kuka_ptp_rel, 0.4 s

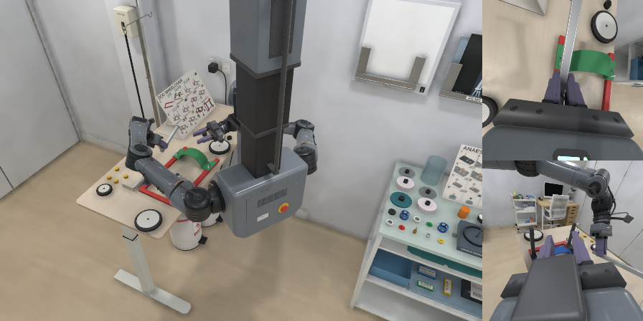R joints 70 42 -71 102 -20 30 52, 517 38 1146, 0 100 -6, 94 2 34, 37. L joints 100 25 -114 50 -48 45 -102, 707 162 1016, 14 -59 -80, -84 -50 21, 15. Torso joints 387. Base. Camera -818 545 2228, 66 -37 -66, -50 -87 -1

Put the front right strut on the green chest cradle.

R: PTP_REL {A1 -14.84, A2 -5.74, A3 9.09, A4 -1.48, A5 14.27, A6 -2.32, A7 13.83}
L: PTP_REL {A1 -6.84, A2 16.05, A3 19.40, A4 16.02, A5 5.51, A6 8.06, A7 5.18}
L: GRIP(0.4)
SET_torso({t1 0.8})
